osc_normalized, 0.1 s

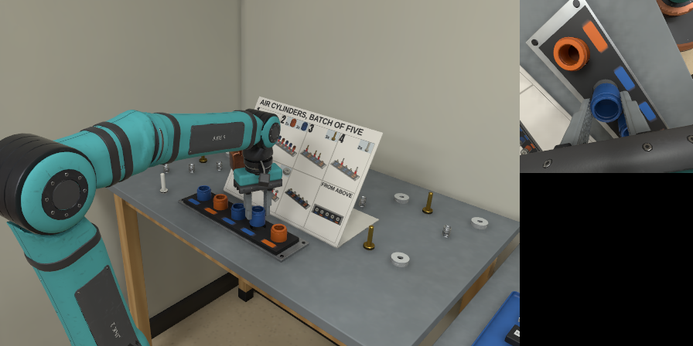R 409 233 62, 0 0 -100, -100 0 0, 38. Base. Camera 12 -708 664, 35 83 -43, 92 -39 1

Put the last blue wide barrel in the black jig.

[0.003, -0.005, -0.039, 0.000, 0.000, 0.000, 0.48, 0.000, 0.000, 0.000]
